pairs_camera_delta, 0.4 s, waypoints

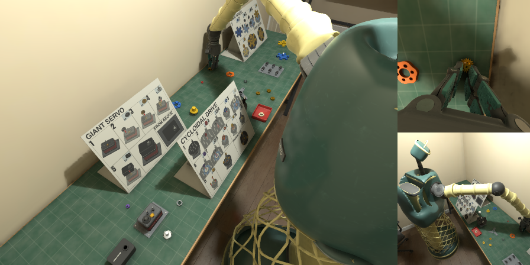R 94 -449 1551, 1 68 74, -63 -57 53, 16. Base. Camera 880, -1 -67 -74

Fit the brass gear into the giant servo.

position x=-1 y=-53 z=-104 rotation rx=+2.5 ry=-1.2 rz=+1.0 grip=-16 | base forward=+0 left=+0 turn_left=+0.0
